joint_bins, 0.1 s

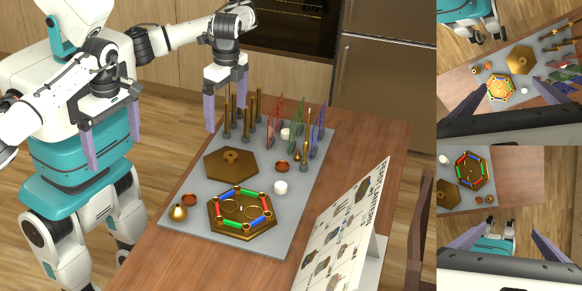R joints 118 32 -77 119 125 -101 93, 289 -97 1168, 0 0 -100, 0 -100 0, 128. L joints 106 50 -77 112 -70 109 -114, 384 218 1134, 0 0 -100, 0 100 0, 128. Torso joints 400. Base. Camera 1133 -794 1997, -48 63 -61, 80 60 -1

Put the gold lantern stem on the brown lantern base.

128 128 128 128 128 128 128 255 128 128 128 128 128 128 128 255 128 129 128 130
